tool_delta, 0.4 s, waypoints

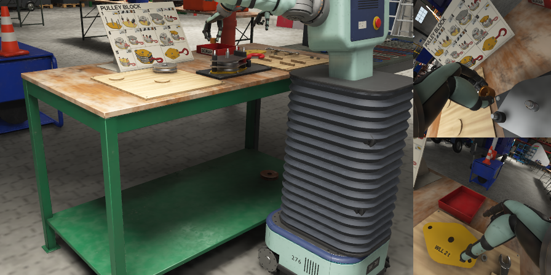R 268 255 2243, -32 90 -29, -67 0 74, 57, tips 13 -8 104, 13 86 105, 5 37 62. L 32 252 1815, 0 100 0, 85 0 -53, 19, tips 13 -24 104, 17 -56 105, 3 -56 105. Base. Camera 1248, 0 35 94, 100 -1 0

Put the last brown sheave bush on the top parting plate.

R499500500t500500500i500500500m500500500 L542542513500500499485t501489497i500509498m500503499 B500500500
